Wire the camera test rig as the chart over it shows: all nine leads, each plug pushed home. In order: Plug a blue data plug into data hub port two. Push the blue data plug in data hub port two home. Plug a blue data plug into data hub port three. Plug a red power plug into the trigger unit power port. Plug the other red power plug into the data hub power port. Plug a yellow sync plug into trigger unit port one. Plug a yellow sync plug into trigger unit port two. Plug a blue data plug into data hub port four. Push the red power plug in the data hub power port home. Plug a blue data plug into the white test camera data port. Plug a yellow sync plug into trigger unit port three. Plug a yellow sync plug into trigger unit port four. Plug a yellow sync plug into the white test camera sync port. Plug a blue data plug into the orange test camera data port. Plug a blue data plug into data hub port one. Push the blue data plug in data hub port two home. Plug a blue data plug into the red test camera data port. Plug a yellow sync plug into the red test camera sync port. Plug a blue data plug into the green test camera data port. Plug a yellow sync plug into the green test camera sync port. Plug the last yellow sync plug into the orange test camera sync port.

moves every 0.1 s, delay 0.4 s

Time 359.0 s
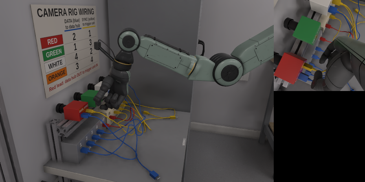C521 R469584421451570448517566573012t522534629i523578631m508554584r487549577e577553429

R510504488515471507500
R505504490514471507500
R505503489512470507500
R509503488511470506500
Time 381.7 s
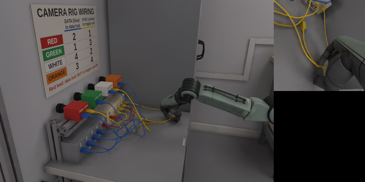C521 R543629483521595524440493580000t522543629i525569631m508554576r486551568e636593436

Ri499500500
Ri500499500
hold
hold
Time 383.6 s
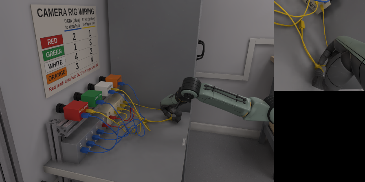C521 R543628484521595524440493580003t523539629i524570631m508553589r487549580e636593436

Rt501505497i501497497m500500496r500500496
Ri501496498
Rt501506498i501495498m500500496r500500496
Rm500500496r500500497
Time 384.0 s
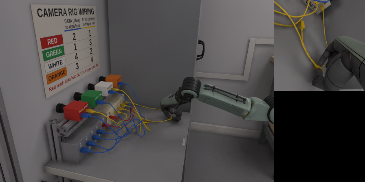C521 R543628484521595524440493580001t522540629i525568631m508553589r487549580e636593436

Rm500500496r500500497
Rm500500496r500500497
Rm500500496r500501497
R502500499
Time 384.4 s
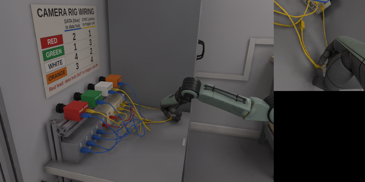C521 R543628484521595524440493580000t522541628i525567630m508553585r487549575e636593436

R504500496m500500497r500501497
R505500494
R505500493m500501498r500501497
R504500493
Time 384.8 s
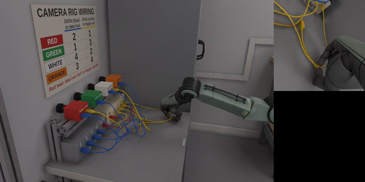C521 R543628484521595524440493580000t522541628i525567630m508553579r487549571e636593436

R505500494
R504500495
hold
hold
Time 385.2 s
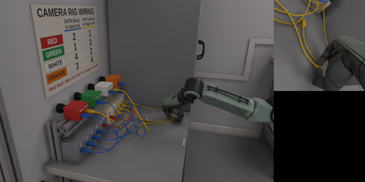C521 R545628481521595524440493580000t522541629i525567630m508553577r487550568e638593435

hold
Rt501503499i500497499
R500501500t501500500i500499500
Rt500499500i500501500
hold
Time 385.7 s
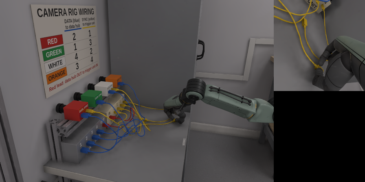C521 R546628479521595524440493580000t522541628i525567630m508554576r487551568e640594435

Rt500498500i500502500
Ri500502500
Rt500494500i499506500m500500501r500500501
Rt500495500i499507500m500499506r500498506
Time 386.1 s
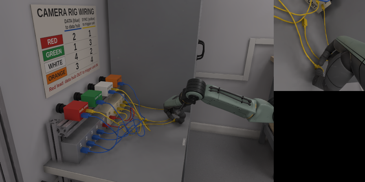C521 R546628479521595524440493580001t522540629i525568630m508554576r487551568e640594435

Rt500497500m500500507r500499506
Rt500501500i499503500m500500507r500499507
Rt500501500m500500507r500499506
Rm499499506r500499505
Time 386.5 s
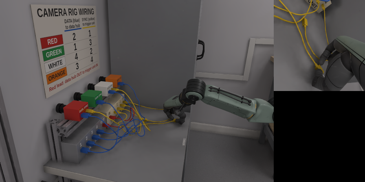C521 R546629479521595524440493580007t522537628i525572630m508554577r487551568e640594435

Rr500499504
Rr500500502
R500501500m500500501
R499502499501500499500
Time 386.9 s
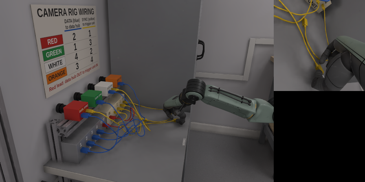C521 R546629479521595524440493580009t522536628i524576630m508553586r487549577e640594435

R499502498
R498502497501500499500
hold
hold
hold
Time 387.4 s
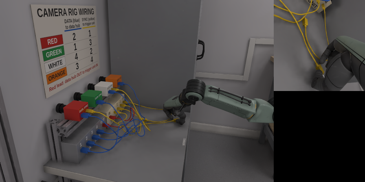C521 R546629479522594525440493580009t522536628i524577631m508552589r487548580e639593435

R501500501499506500500i500499500
R501500501499512501500t500504499i500496499m500500499r500500499
R499500502500514501500t500501500i500499500m500501500r499500500
R499500502499514501500t500503499i500497499m500500499r500500499
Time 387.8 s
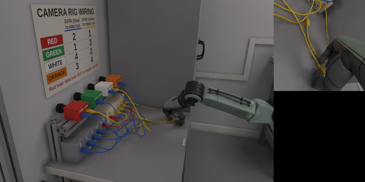C521 R546630478523594526440493580009t522536628i524577631m508552589r487548580e639593434

R501500502499514501500t500500501i500501501m500500501r500500501
R501500502500513501500
R500500501500508500500t500499501
hold
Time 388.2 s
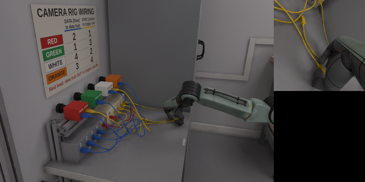C521 R546630479525594522452493588006t522538628i524575630m508552589r487548579e634592435

hold
hold
Rt500503500i500496500
Rt500505500i500494500
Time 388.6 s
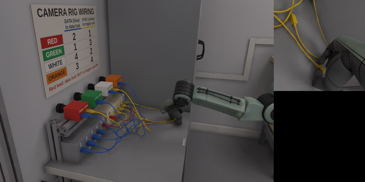C521 R546630479527595516469493595006t522538629i524575631m508552590r487548580e629591435

hold
Ri501494500
Rt500498500i500499499
Rt501502498i501496497m500500499r500500498
Rt501506496i501493495m500500496r500500496
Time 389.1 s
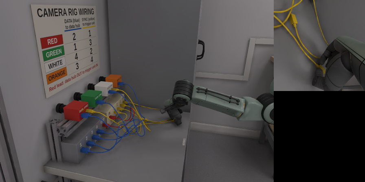C521 R546630479528595516469493595002t522541629i524572631m508552590r487548580e629591435

Rt501508496i501492496
Rt500504498i500497499m500500496r500500496
Rt500503499m500500496r500500497
Rm500500496r500500497
